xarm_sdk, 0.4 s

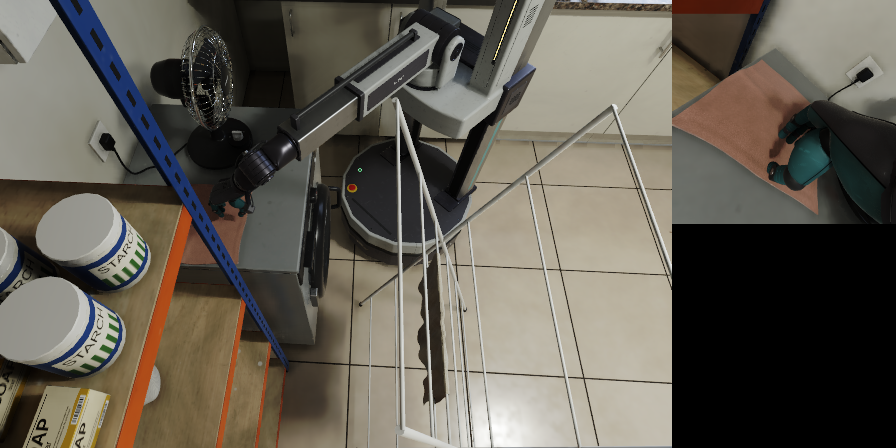R 803 -24 895, -1 0 -100, 69 -72 -1, 39, tips 15 20 122, 21 75 123, 4 75 123, -12 76 120, -28 77 107. Camera 975 638 1911, -31 -37 -87, -75 66 -2
arm.set_servo_cartesian([803.4, -24.1, 894.9, -179.7, 0.5, 43.8])
arm.set_gripper_position(359)
arm.move_thumb(15.2, 20.5, 121.9)
arm.move_index(21.0, 74.7, 122.8)
arm.move_middle(4.2, 75.0, 122.7)
arm.move_ring(-12.2, 75.9, 119.7)
arm.move_little(-27.7, 77.3, 107.3)

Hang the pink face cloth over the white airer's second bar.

arm.set_servo_cartesian([810.6, -27.7, 871.7, -179.7, 0.5, 43.8])
arm.set_gripper_position(365)
arm.move_thumb(15.5, 20.5, 122.2)
arm.move_index(21.0, 74.8, 122.7)
arm.move_middle(4.3, 75.2, 122.8)
arm.move_ring(-12.2, 76.1, 119.7)
arm.move_little(-27.6, 77.4, 107.7)
